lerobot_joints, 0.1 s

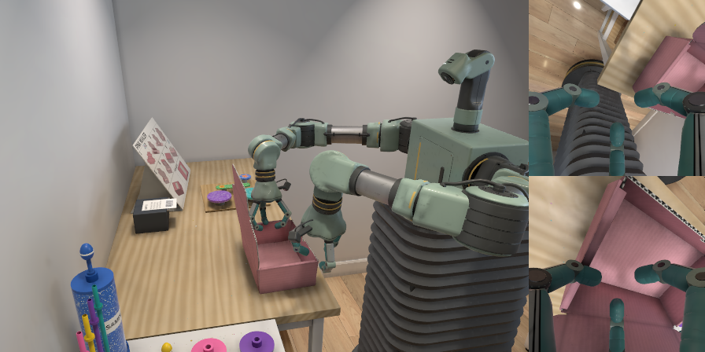R joints 86 30 -84 88 -118 102 113, 546 -105 80, -1 21 -98, -6 98 21, 42, tips 0 -27 130, 26 15 132, -26 15 132. L joints 108 46 -99 104 -100 96 -1, 482 196 166, 1 -21 -98, 88 -47 10, 44, tips 0 30 132, 26 -15 133, -26 -15 133. Torso joints 306. Base. Camera 726 923 677, -15 -91 -38, -99 17 -1
{"right_j1.pos": 86.4, "right_j2.pos": 29.9, "right_j3.pos": -83.5, "right_j4.pos": 87.9, "right_j5.pos": -118.4, "right_j6.pos": 101.9, "right_j7.pos": 112.6, "right_grip.pos": 30, "right_thumb_x.pos": 0.0, "right_thumb_y.pos": -27.2, "right_thumb_z.pos": 129.5, "right_index_x.pos": 25.9, "right_index_y.pos": 15.3, "right_index_z.pos": 132.1, "right_middle_x.pos": -25.8, "right_middle_y.pos": 15.0, "right_middle_z.pos": 132.4, "left_j1.pos": 107.9, "left_j2.pos": 46.4, "left_j3.pos": -99.4, "left_j4.pos": 104.4, "left_j5.pos": -100.3, "left_j6.pos": 96.4, "left_j7.pos": -1.2, "left_grip.pos": 31, "left_thumb_x.pos": 0.0, "left_thumb_y.pos": 30.0, "left_thumb_z.pos": 132.3, "left_index_x.pos": 25.8, "left_index_y.pos": -15.2, "left_index_z.pos": 132.7, "left_middle_x.pos": -26.2, "left_middle_y.pos": -14.8, "left_middle_z.pos": 132.8, "t1.pos": 305.9, "forward.pos": 0.0, "left.pos": 0.0, "turn_left.pos": 0.0}

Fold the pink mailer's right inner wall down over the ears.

{"right_j1.pos": 87.3, "right_j2.pos": 30.5, "right_j3.pos": -82.6, "right_j4.pos": 88.3, "right_j5.pos": -117.1, "right_j6.pos": 102.6, "right_j7.pos": 112.0, "right_grip.pos": 32, "right_thumb_x.pos": 0.0, "right_thumb_y.pos": -33.3, "right_thumb_z.pos": 135.5, "right_index_x.pos": 26.3, "right_index_y.pos": 15.8, "right_index_z.pos": 132.1, "right_middle_x.pos": -26.2, "right_middle_y.pos": 15.1, "right_middle_z.pos": 132.1, "left_j1.pos": 108.1, "left_j2.pos": 46.5, "left_j3.pos": -99.4, "left_j4.pos": 104.6, "left_j5.pos": -100.3, "left_j6.pos": 96.4, "left_j7.pos": -1.0, "left_grip.pos": 31, "left_thumb_x.pos": 0.0, "left_thumb_y.pos": 30.0, "left_thumb_z.pos": 132.7, "left_index_x.pos": 26.1, "left_index_y.pos": -15.4, "left_index_z.pos": 132.5, "left_middle_x.pos": -26.2, "left_middle_y.pos": -15.4, "left_middle_z.pos": 133.1, "t1.pos": 305.7, "forward.pos": 0.1, "left.pos": 0.1, "turn_left.pos": 0.0}
